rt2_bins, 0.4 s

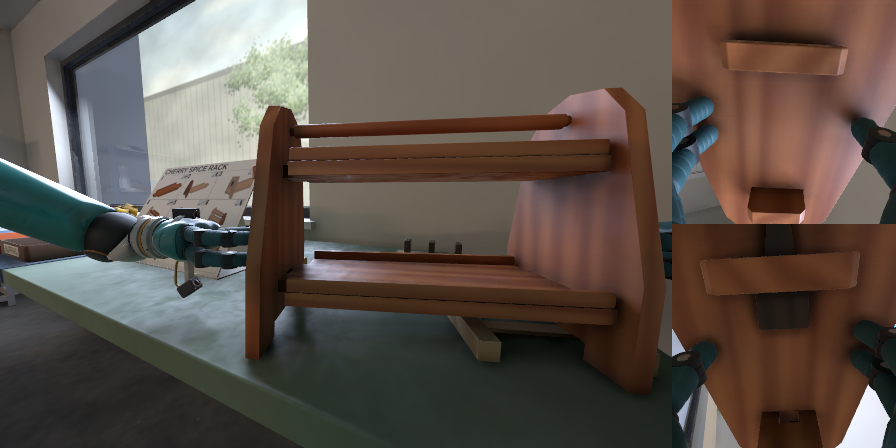R 491 -190 112, -13 99 0, -99 -13 0, 100, tips 0 -59 146, 12 58 146, -12 58 147. L 443 187 106, 13 -99 0, 99 13 0, 100, tips 0 59 146, 12 -59 146, -12 -58 147. Base. Head 14 6. Camera 177 23 158, 96 25 -10, 25 -97 0

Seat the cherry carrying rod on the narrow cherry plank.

0 128 129 128 128 128 128 53 128 128 128 128 128 128 128 128 128 128 123 128 128 128 128 52 128 128 128 128 128 128 128 128 128 128 128 128 128 128
